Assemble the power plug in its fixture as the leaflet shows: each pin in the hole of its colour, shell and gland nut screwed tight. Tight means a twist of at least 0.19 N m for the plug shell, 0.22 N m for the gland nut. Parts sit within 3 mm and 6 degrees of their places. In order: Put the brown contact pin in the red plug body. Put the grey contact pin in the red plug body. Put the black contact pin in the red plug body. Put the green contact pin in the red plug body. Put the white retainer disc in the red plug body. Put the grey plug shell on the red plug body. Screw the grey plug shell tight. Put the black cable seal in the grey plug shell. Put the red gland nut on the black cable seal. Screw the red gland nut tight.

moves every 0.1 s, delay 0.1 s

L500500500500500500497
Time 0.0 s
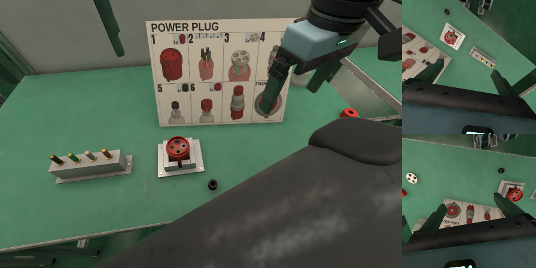C555 R543556310500600500412500452110e616490288 L460531298500600500412500452110e408510253

L499502500
L497506501500501500487e496500497
L494513501500503500500e492499494
L491520501500505500486e488500491
L487528501500506500500e485501489
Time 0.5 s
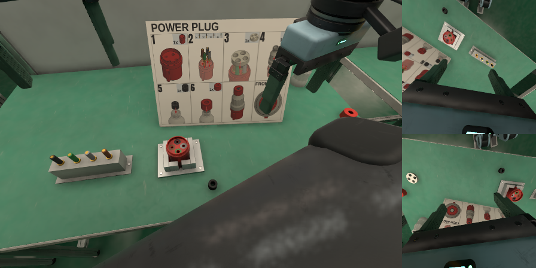C555 R543556310500600500412500452110e616490288 L457537299500600500410500456082e404510251

L485534502500507500484e484503488
L483535503500508500500e484508490
L482537504500508500483e484516493
L482537505500508500500e485520495
L482538504500508500484
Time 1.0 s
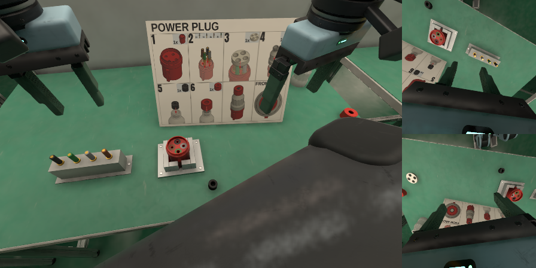C555 R543555310500600500412500452110e617490288 L448556300500600500405500469051e396516246

L483537503500508500500
L485539503500508500492
L489539502500508500500
L492539501500507500500
L495536501500505500500e495516498
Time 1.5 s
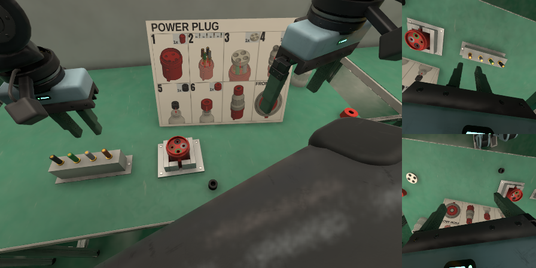C555 R543555310500600500412500452110e617490288 L441577302500600500401500484029e390529244

L497531501
L499523501
L500515500
L500507500
hold
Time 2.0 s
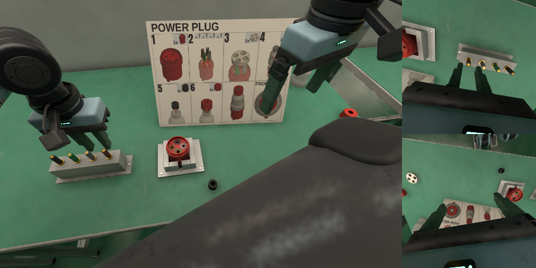C555 R543556310500600500412500452110e616490288 L440588302500600500401500485029e389534244

hold
L500500500
L500502500
L501505500
L501509500
L500511500
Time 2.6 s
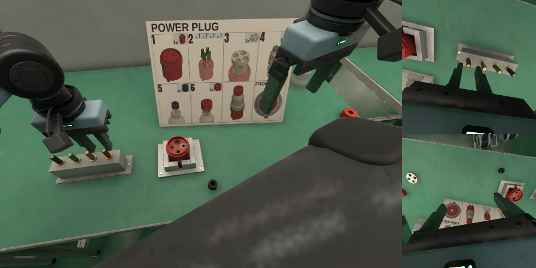C555 R543556310500600500412500452110e616490288 L441591302500600500401500485029e389535245

L500512500
L500512500
L500510500
L500508499
L501505499
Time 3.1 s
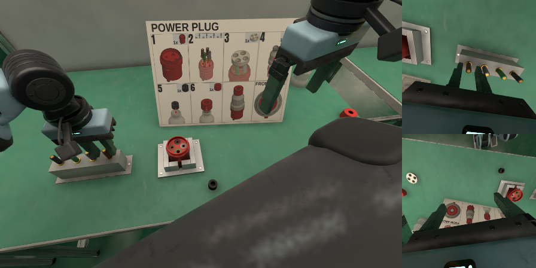C555 R543556310500600500412500452110e616490288 L441596302500600500401500485029e389538245

hold
hold
L500499500500500500471
hold
hold
hold
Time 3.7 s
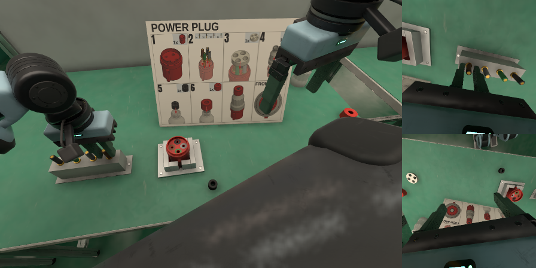C555 R543556310500600500412500452110e616490288 L441596302500600500401500485011e389539245

hold
hold
L500498500
L500494500
L500488501
L500483501
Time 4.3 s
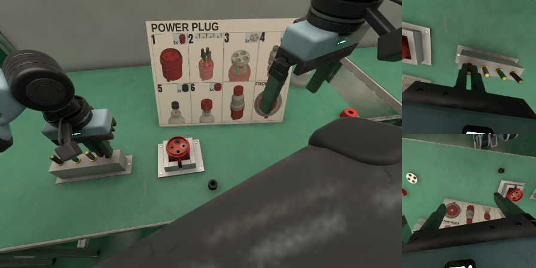C555 R543556310500600500412500452110e616490288 L441592302500600500401500485010e389537245

L500477500e501486500
L500471500e501482499
L502468500e503481500
L506468500
L515476502
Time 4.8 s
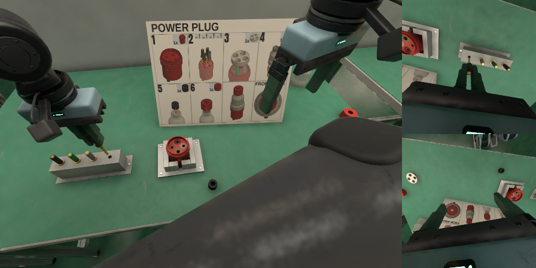C555 R543556310500600500412500452110e616490289 L442579302500600500401500485010e391529245

L524485503
L531493504
L533499505
L534502505
L533502505
